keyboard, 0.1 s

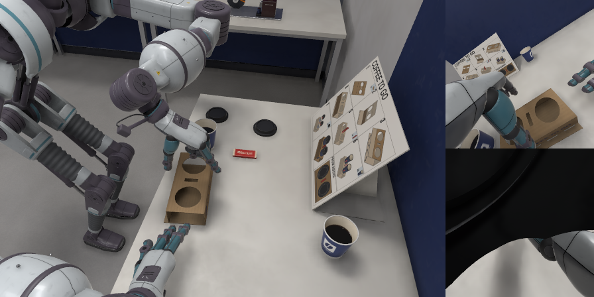R -118 696 288, 17 97 15, 16 -17 97, 35, tips 72 128 92, 38 177 120, 6 189 126. L -80 612 570, 5 100 -1, -99 5 11, 79, tips 21 10 153, 22 -125 154, 9 -54 93. Camera 1521, 0 69 72, 100 0 0

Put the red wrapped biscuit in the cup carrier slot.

L> d4 r4 w5 e3 x16 thumb 0 -3 0 index 0 3 0
